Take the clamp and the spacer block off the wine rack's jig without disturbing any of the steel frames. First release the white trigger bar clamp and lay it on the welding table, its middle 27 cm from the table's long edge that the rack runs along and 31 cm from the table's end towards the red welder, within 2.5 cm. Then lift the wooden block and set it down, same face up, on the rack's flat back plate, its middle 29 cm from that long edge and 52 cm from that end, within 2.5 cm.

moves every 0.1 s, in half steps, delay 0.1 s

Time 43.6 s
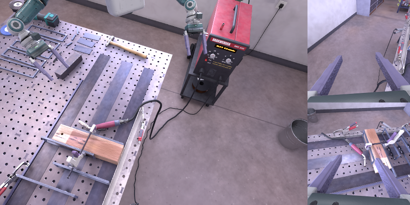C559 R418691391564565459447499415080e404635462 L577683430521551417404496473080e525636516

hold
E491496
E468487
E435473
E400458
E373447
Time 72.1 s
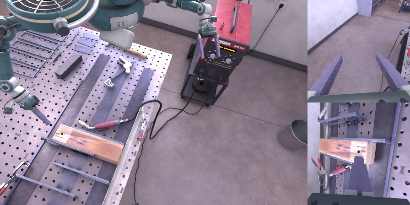C559 R403735347552577463425562522000e379641399 L595684428521551417404496473080e547669518

R498556501e502554499 L500556500e497550499
R500550500e500550500 L500552500e497548499
R502544499e500544500 L500546500e500544500
R500544500e500542500 L500544500e500544500
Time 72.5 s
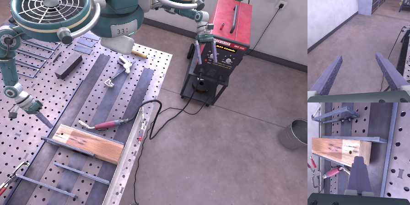C559 R403746347552577463425562522000e379652399 L595695427521551417404496473080e547678518

R500540500e498540501 L500540500e502542499
R500542500e500542500 L500542500e502544499
R500544500e500544500 L500544500e500544500
R499542498e500544500 L500544500e500544500
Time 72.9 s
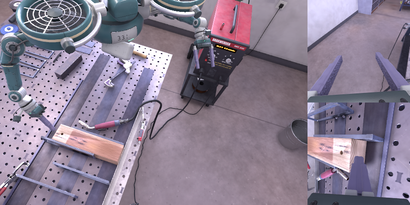C559 R403755347552577463425562522000e379661399 L595704427521551417404496473080e547687518

R500536500e497538503 L500536500e503542501
R500524500e497524503 L500522500e504532500
L500508500
hold
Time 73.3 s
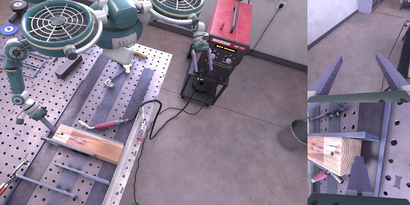C559 R403761347552577463425562522000e379668399 L595710428521551417404496473080e547695518

hold
hold
hold
R511500496499500498500
R524500490499500496500
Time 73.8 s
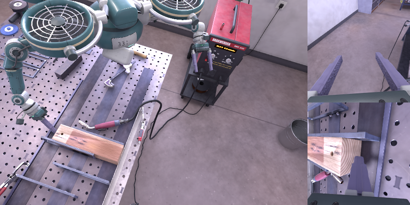C559 R403761347552577463425562522000e379668399 L595710427521551417404496473080e547696518

R530496488497500493500
R524490490497500488500
R526476490494500479500
R528462489491500471500
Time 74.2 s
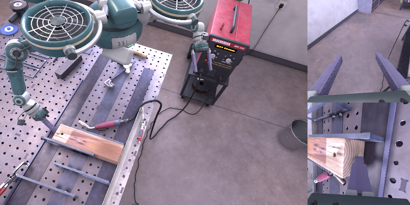C559 R405760346555575462427565522000e379669399 L594710428521551417404496473080e547696518

R530452488491500465500
R532450488489500461500
R534452487488500459500
R534456487487500462500
